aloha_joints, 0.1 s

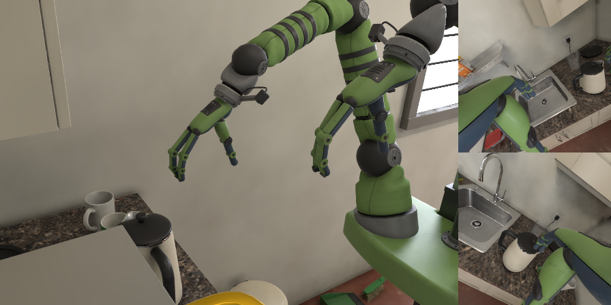R joints 5 3 11 108 -35 37 22, 588 -281 300, 1 0 -100, 100 0 1, 118, tips 15 -28 141, 23 110 144, 6 110 144. L joints -36 8 6 91 -42 68 47, 517 58 456, 0 0 -100, -100 0 0, 118, tips 15 27 141, 23 -110 144, 6 -110 144. Torso joints 505. Camera 1011 467 742, -49 -76 -42, -85 53 3
[-0.637, 0.135, 0.099, 1.585, -0.725, 1.193, 0.813, 1.00, 0.015, 0.027, 0.141, 0.023, -0.110, 0.144, 0.006, -0.110, 0.144, 0.083, 0.050, 0.200, 1.882, -0.614, 0.649, 0.383, 1.00, 0.015, -0.028, 0.141, 0.023, 0.110, 0.144, 0.006, 0.110, 0.144, 0.505]

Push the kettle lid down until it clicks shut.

[-0.636, 0.138, 0.098, 1.584, -0.725, 1.191, 0.812, 1.00, 0.015, 0.027, 0.141, 0.023, -0.110, 0.144, 0.006, -0.110, 0.144, 0.081, 0.006, 0.202, 1.928, -0.602, 0.655, 0.384, 1.00, 0.015, -0.028, 0.141, 0.023, 0.110, 0.144, 0.006, 0.111, 0.144, 0.505]
